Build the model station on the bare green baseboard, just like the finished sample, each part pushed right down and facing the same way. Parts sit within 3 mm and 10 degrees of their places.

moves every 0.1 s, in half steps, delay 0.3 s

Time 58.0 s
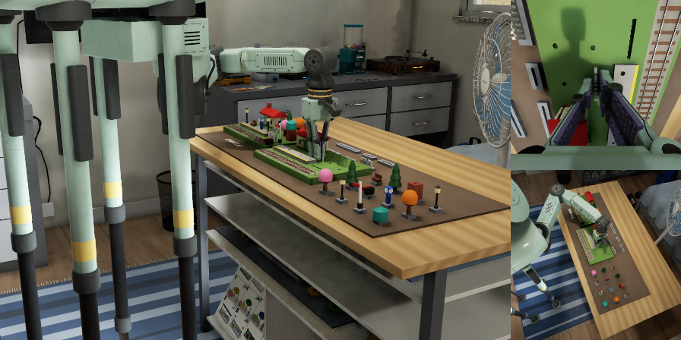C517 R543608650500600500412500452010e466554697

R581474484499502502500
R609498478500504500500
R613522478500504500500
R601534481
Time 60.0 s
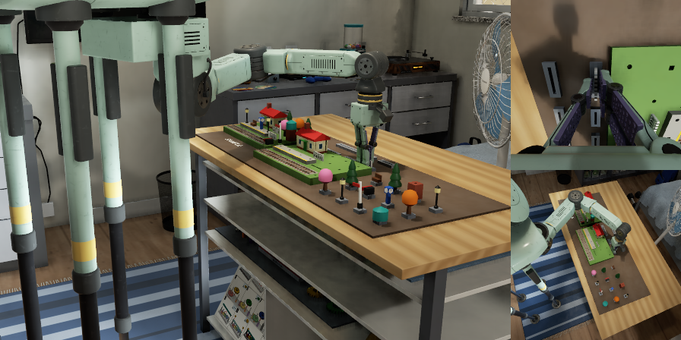C517 R575611644500600500411500454009e497553689

hold
R500496500
R500478500
R494456499
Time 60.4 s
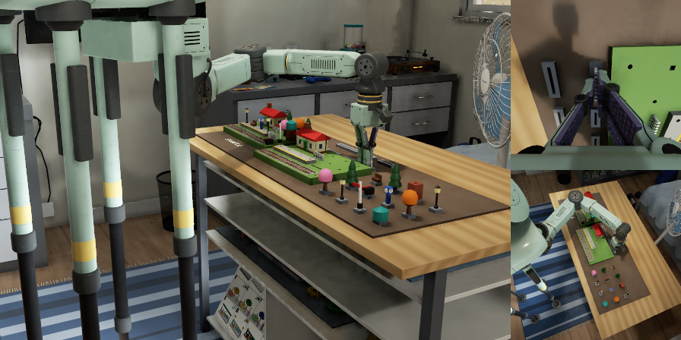C517 R575611644500600500411500454003e497553689

R466448488
R434454476500498500500
R403472466e443490521
R386488459499498502500e435500524
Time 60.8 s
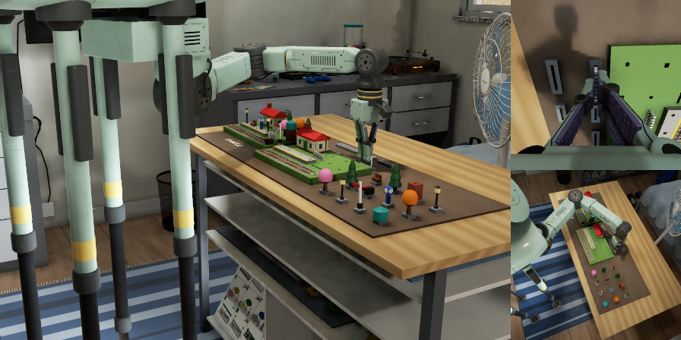C517 R575606644500600500411500454003e496550689

R385504457499496502500
R398514463
R430524474
R461526485
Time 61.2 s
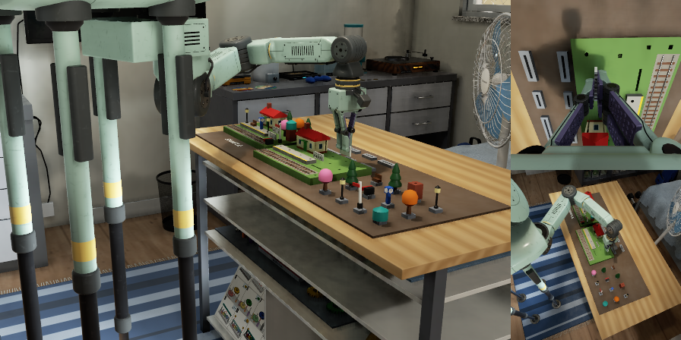C517 R557600637501600501412501453003e485547693

R483522494
R494512499
hold
hold
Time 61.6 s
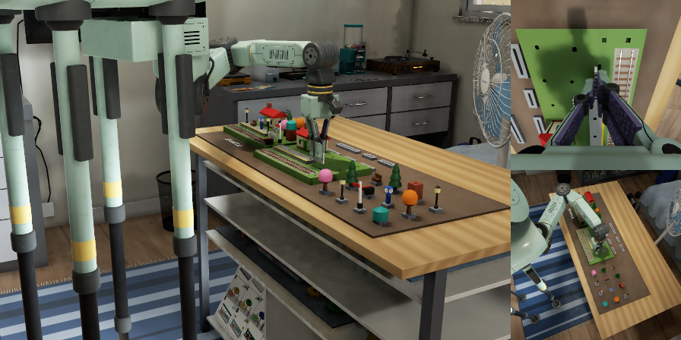C517 R541603632501600500412501452003e477549695

hold
R501504498
R501508498
R500510500
R502510501
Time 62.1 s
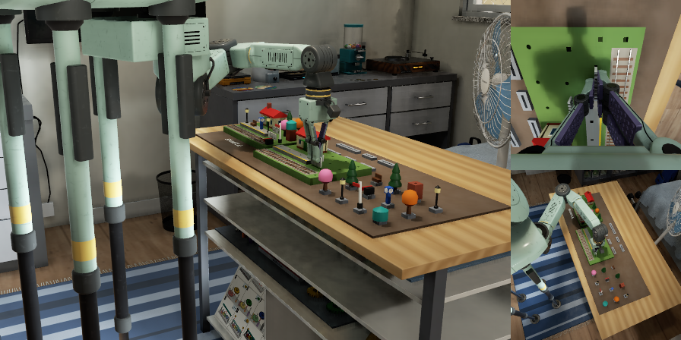C517 R540605632500600500412500452003e477550695

R500512500
R500512500
R500510500
R500506500
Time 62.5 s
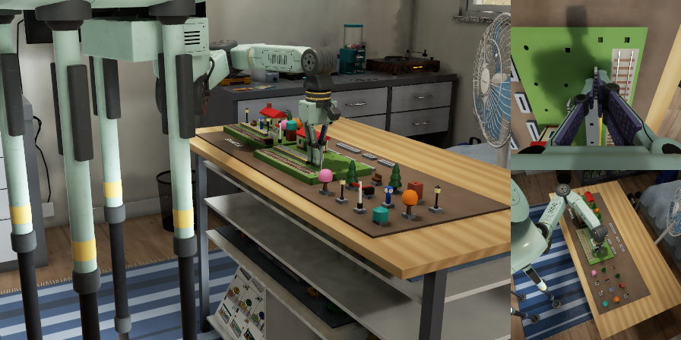C517 R540607631500600500412500452003e477550695

hold
hold
R500500500
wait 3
R500500500500500500514
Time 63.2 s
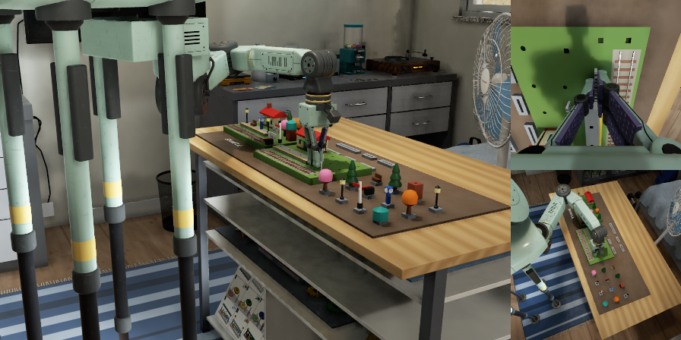C517 R540608631500600500412500452003e477551696

R500500500500500500506
hold
hold
R500498500
R502480501
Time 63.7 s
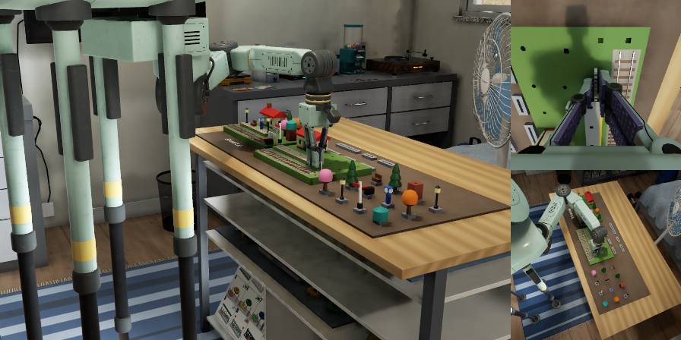C517 R540608631500600500412500452012e477551696

R505462498500498500512
R516450490
R533450478500500500500
R562466461500502500500
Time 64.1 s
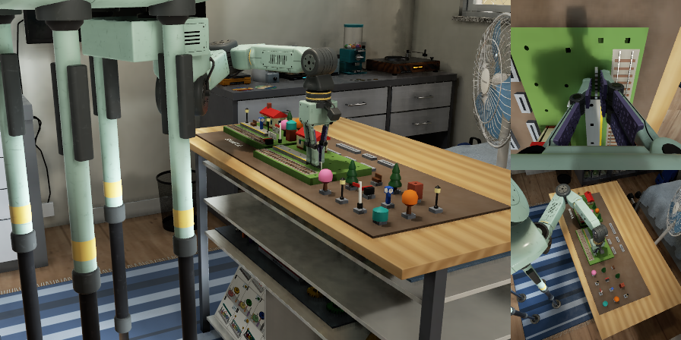C517 R541606632500600500412500452012e477550695

R587486445499504502500
R603504437
R605514436500502500500
R595522442501502498500
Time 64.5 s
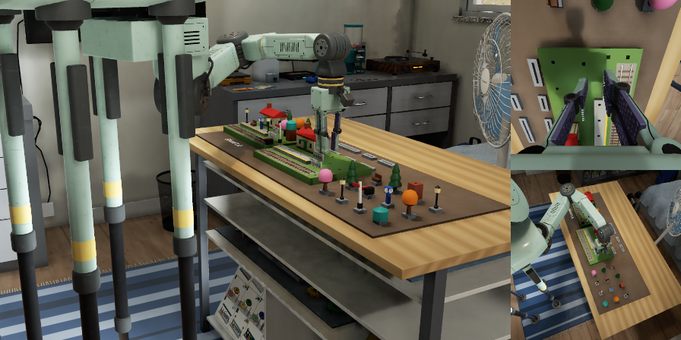C517 R550597626500600500412500452024e485544692

R581526453
R556530468
R532530480
R511520492499502497500
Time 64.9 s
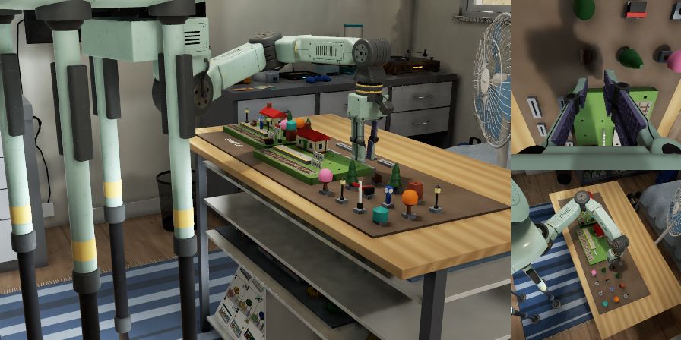C517 R571600613499600500411499454024e508544681

hold
R500500500
hold
R500502500
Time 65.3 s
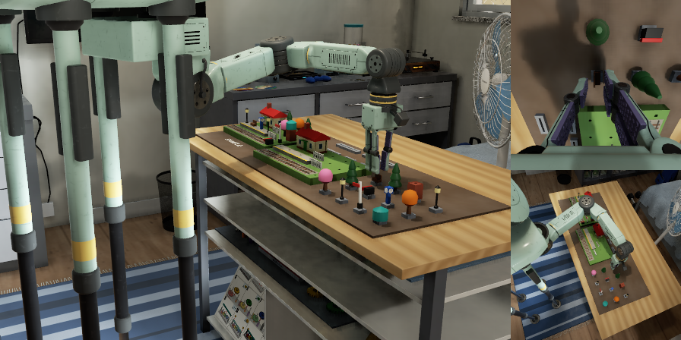C517 R577605609499600500411499454024e516546676

R498516499
R497528501500498500500
R497528501
R497520501
R498512499
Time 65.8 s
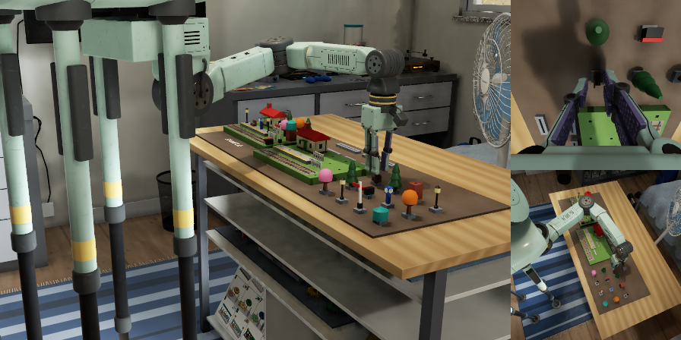C517 R576606609500600500411500455024e516547676

R500508500500500500476
hold
hold
hold
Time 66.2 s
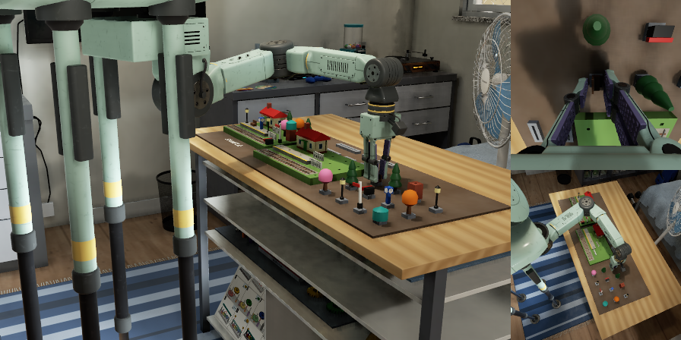C517 R576610609500600500411500454024e516549677

hold
hold
R500496500
R500478500
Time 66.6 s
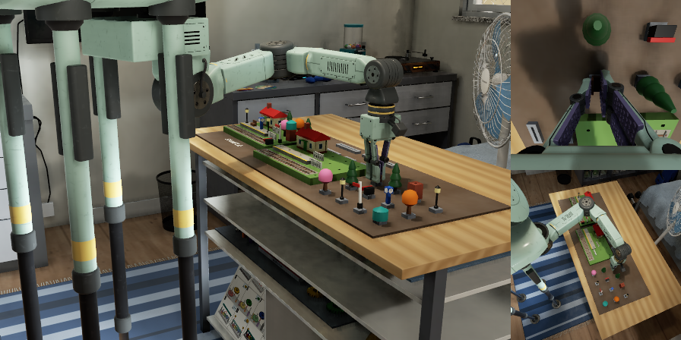C517 R576611609500600500411500454012e516549677

R496458503e495486502
R478450522
R454456549
R432470574
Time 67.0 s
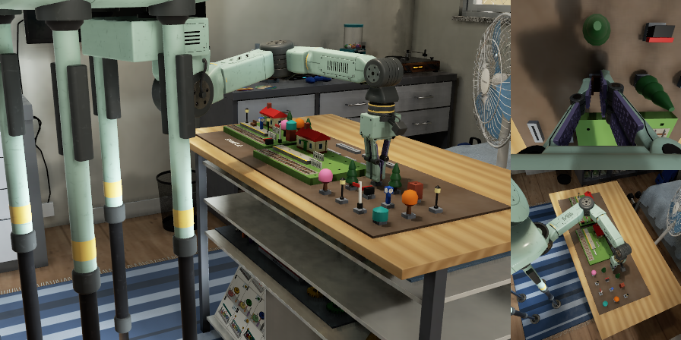C517 R576609609500600500411500454011e516548676

R421482588500498500500
R412490597
R409492598
R409492598e370512541
